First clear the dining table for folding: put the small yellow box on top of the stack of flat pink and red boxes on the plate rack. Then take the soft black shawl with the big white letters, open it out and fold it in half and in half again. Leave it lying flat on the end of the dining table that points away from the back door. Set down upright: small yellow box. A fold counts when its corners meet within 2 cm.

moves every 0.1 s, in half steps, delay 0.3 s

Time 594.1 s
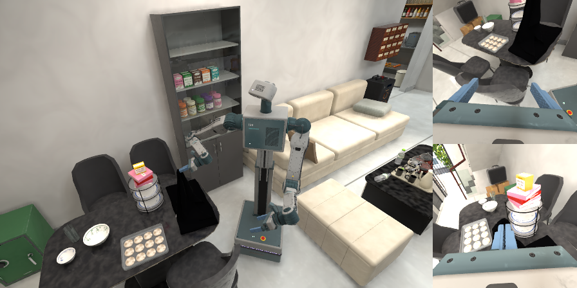C534 R418761550408538490492507599003e440747641 L536775440421556524546529584110e607775508

hold
hold
R502496502
hold
hold
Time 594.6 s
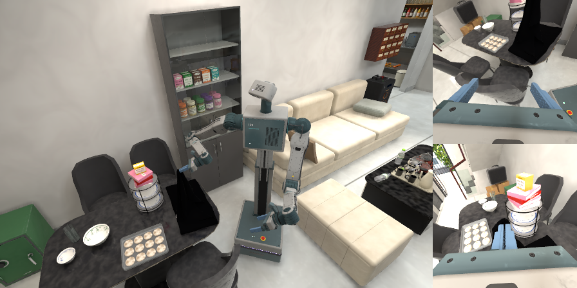C534 R418761550408538490492507599003e440747641 L536775440421556524546529584110e607775508

R502486502497502505500
R502476502498502509500
R502468502496502511500
R502466502497502513500
R502466502497504513500
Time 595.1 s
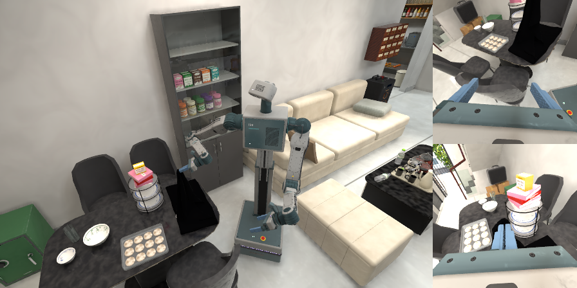C534 R418760550408537490493507599003e440747641 L536775440421556524546529584110e607775508

R503468503497504513500
hold
R503486503
hold
hold
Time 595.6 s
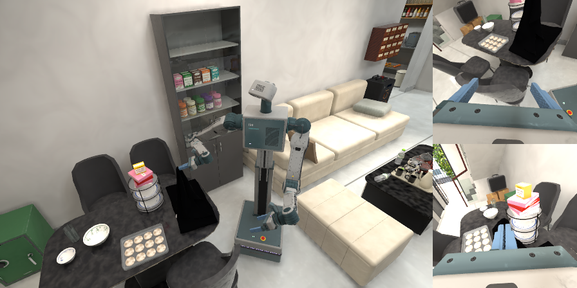C534 R418754550405529492494509599003e442751639 L536775440421556524546529584110e607775508

hold
hold
hold
hold
hold
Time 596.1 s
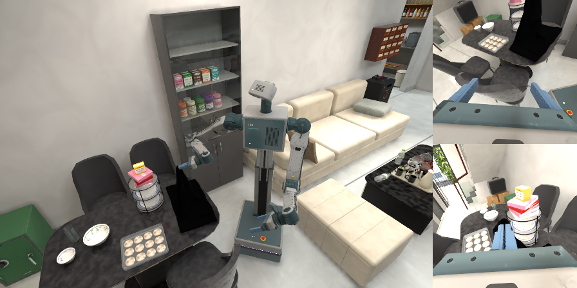C534 R418753550404528492494509599003e442751639 L536775440421556524546529584110e607775508

hold
hold
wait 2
R494504520505502505500
R485512536510504510500
R478522550515506511500
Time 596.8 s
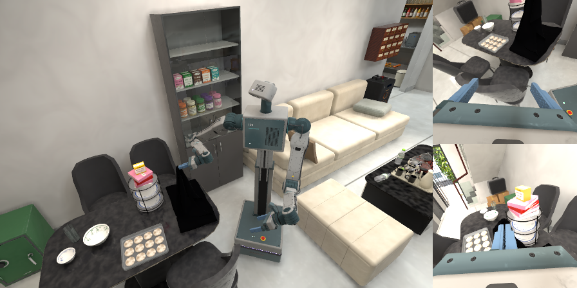C534 R418753550404528492494509599003e442751639 L536775440421556524546529584110e607775508

R476530550514508509500
R475536546515510503500
R476540542514510499500
R478542538513510495500
R480546537513512493500
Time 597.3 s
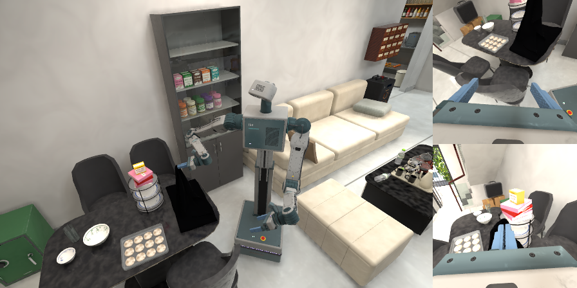C534 R414758558403522498498501600003e439743644 L536775440421556524546529584110e607775508

R481548537512512491500
R481548537512514489500
R481548537512512489500
R481548535512512487500
R481548535512512487500
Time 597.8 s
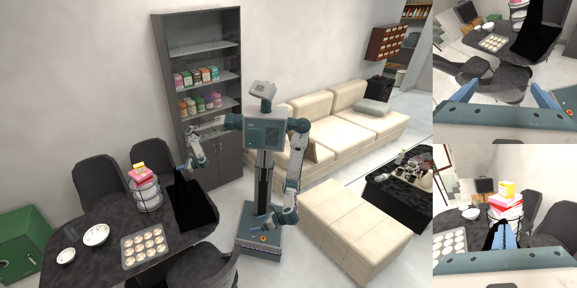C534 R409768566404526508506491599003e438738647 L536775440421556524546529584110e607775508

R481548535512512487500
R481548535510510490500
R481548533510508490500
R479548533510508490500
R479548533510508488500
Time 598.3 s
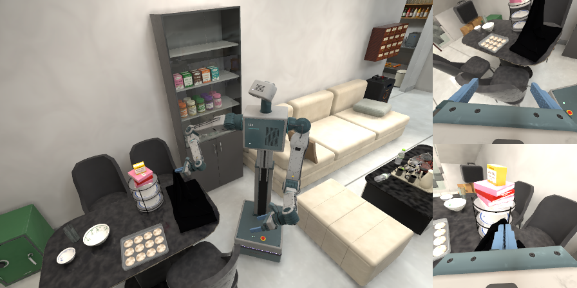C534 R404780573408534519513481597003e438737648 L536775440421556524546529584110e607775508

R479548533508506488500
R478546531508506488500
R478546531506504490500
R478542531506504490500
R487528523
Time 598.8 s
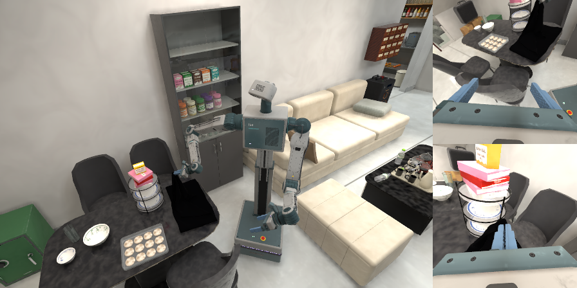C534 R398791580412540526516473595003e438737649 L536775440421556524546529584110e607775508

R495512513
hold
hold
R502496502502502500500
hold
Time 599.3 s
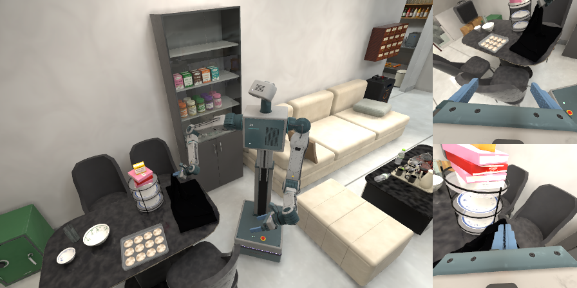C534 R394799584415544529517469594003e439736650 L536775440421556524546529584110e607775508

hold
hold
hold
hold
hold
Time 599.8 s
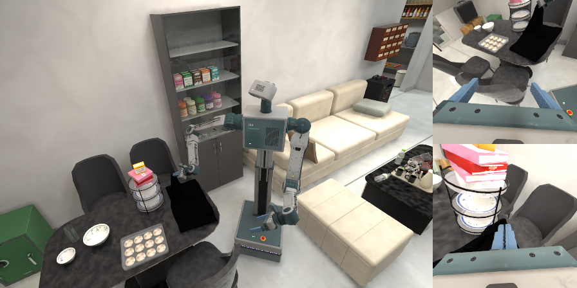C534 R394799584415544530517469593003e439737650 L536775440421556524546529584110e607775508

hold
hold
hold
hold
hold
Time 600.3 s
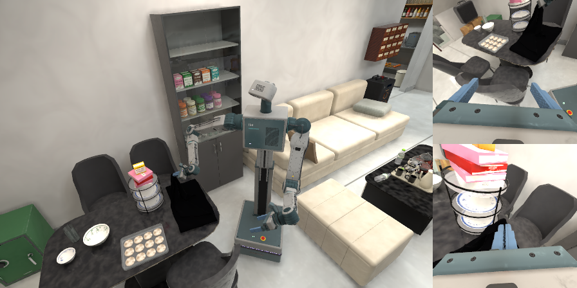C534 R394799584415544530517469593003e439737650 L536775440421556524546529584110e607774508

R496512509501500496500
R487528517503502493500
R481542525502504489500
R479546527502504489500
R479546527499504488500
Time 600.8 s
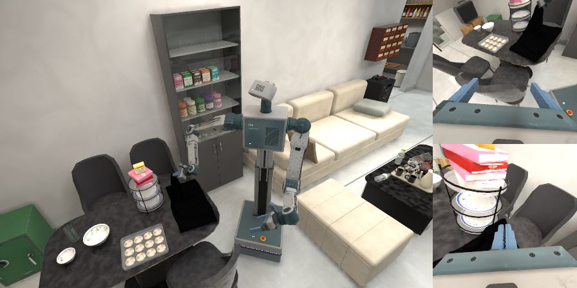C534 R394800585416545530517468593003e439737650 L536775440421556524546529584110e607774508

R480544529499504488500
R480542529500504490500
R482542529500504490500
R482544529500504490500
R482544529499502488500
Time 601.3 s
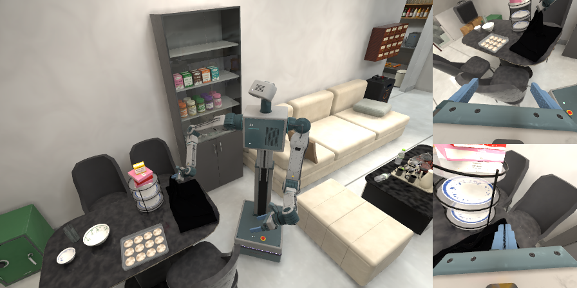C534 R389811591421551533517466593003e440738651 L536775440421556524546529584110e607775508

R480544529497502488500
R482544529497502488500
R482544529496504491500
R482544529496502491500
R481544527494502491500
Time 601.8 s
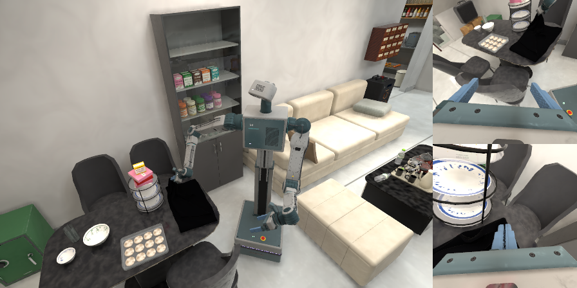C534 R384821596426558534516465592003e441739652 L536775440421556524546529584110e607774508

R479542525494500491500
R481544525494502489500
R481544525494500489500
R481546525492500492500
R481546527492500492500
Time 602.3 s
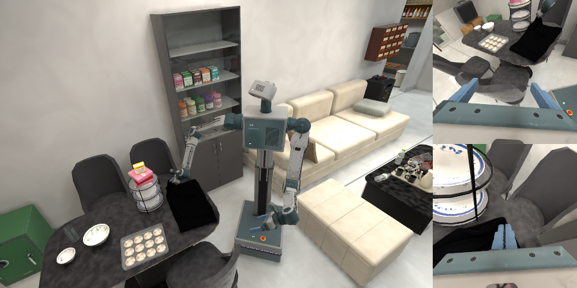C534 R379831602431564533515468593003e443742652 L536775440421556524546529584110e607774508

R481544527492500492500
R483544524490498492500
R485544524490498492500
R485542524490498494500
R490528519
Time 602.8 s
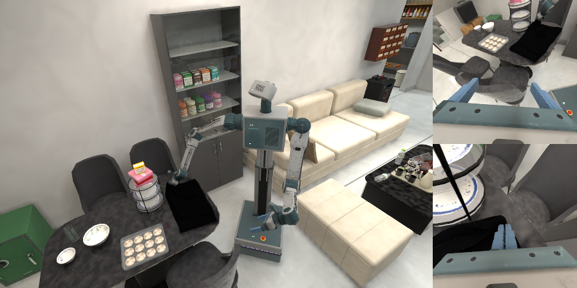C534 R374842608436571530513472595003e445745652 L536775440421556524546529584110e607774508

hold
R501500504498500498500
hold
hold
hold
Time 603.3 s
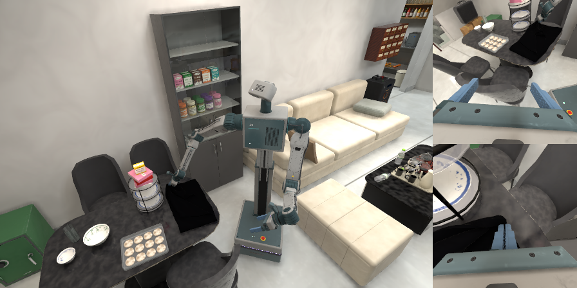C534 R371850611439575526511476596003e447749651 L536775440421556524546529584110e607774507

R499504506498500500500
R496512511498500498500
R495518515495498497500
R493518516495498497500
R493516516493498497500
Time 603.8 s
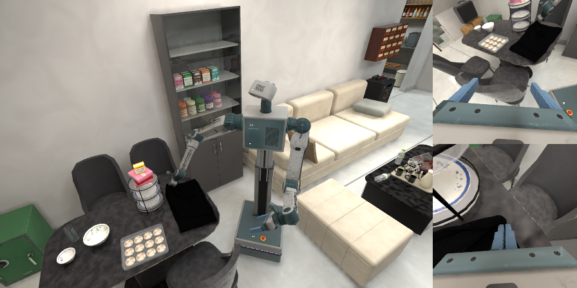C534 R371850611439575525511477597003e447748651 L536775440421556524546529584110e607774507

R493514516
R496508511
R499504506
hold
hold
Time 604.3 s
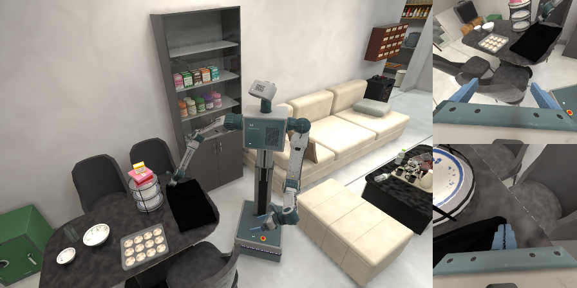C534 R369854615441577522510480598003e448750651 L536775440421556524546529584110e607774507

hold
R503496505500500500510
R502496510500500500515
R503494512
R503494512498500500519
R502494510
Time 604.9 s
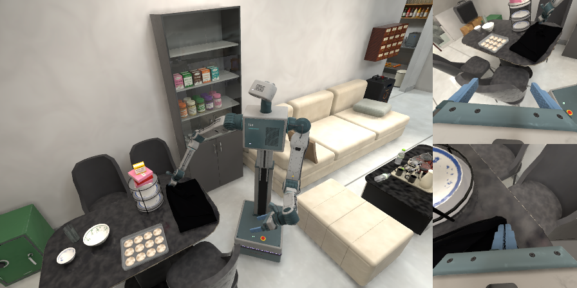C534 R369855615441577522510480598003e448750651 L536775440421556524546529584110e607774508

R504492509
R510484506
R516472500
R520464498
R521462495500500500504
